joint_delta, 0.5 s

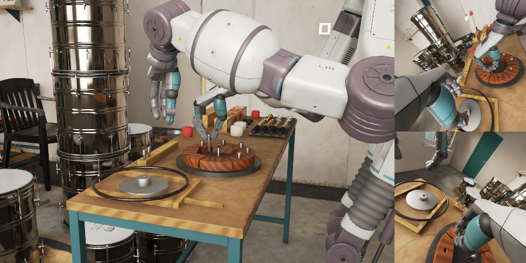R joints 33 4 -62 113 -13 -99 58, 472 190 124, 1 0 -100, 100 2 1, 3, tips 22 44 152, 34 67 155, 8 70 154. L joints 10 47 10 115 73 -81 -35, 520 401 215, 0 0 -100, -64 76 0, 50, tips 21 -23 153, 29 -93 154, 6 -93 154. Torso joints 540. Camera 103 1283 390, 34 -91 -22, -94 -35 1

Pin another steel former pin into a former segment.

R479501481506481498511497t501512496i499495498m500493497 L500500499500499500500501t500500500i500501500m500500500
